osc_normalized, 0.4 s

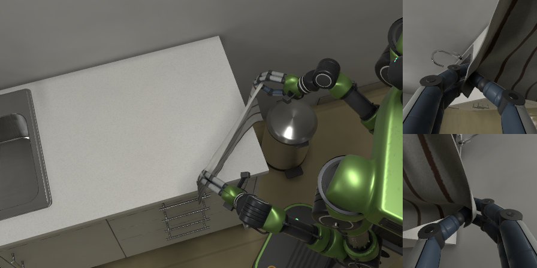R 456 -178 298, 95 20 -24, 28 -23 93, 0, tips 0 -3 146, 12 6 147, -12 4 147. L 455 199 286, 95 -19 -24, -29 -32 -90, 0, tips 0 6 146, 12 -4 148, -12 -2 147. Camera 148 768 1951, 21 -38 -90, -88 -48 -1

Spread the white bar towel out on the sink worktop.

[-0.009, -0.002, -0.013, 0.019, 0.006, -0.014, 1.00, 0.000, 0.000, 0.000, 0.000, 0.000, 0.000, 0.000, 0.000, 0.000, -0.009, 0.005, 0.002, 0.007, -0.001, 0.008, 1.00, 0.000, 0.000, 0.000, 0.000, 0.000, 0.000, 0.000, 0.000, 0.000]
